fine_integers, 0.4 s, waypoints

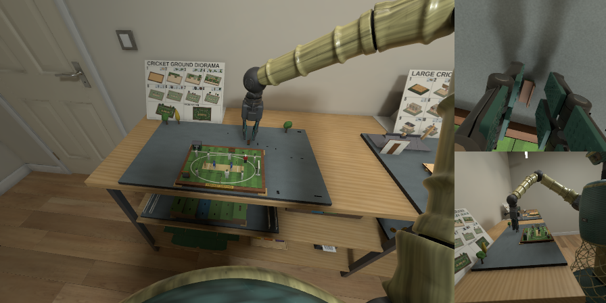R 738 -185 60, 0 0 -100, -25 -97 0, 24. Base. Head -7 42. Camera 133 -11 513, 74 -9 -67, -12 -99 0
73781,-18473,6014,-31145,3887,58,2442,0,0,0,-1228,7325

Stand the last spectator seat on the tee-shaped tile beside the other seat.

73781,-18350,3658,-31166,3896,31,2442,-3,0,-5,-1212,7326
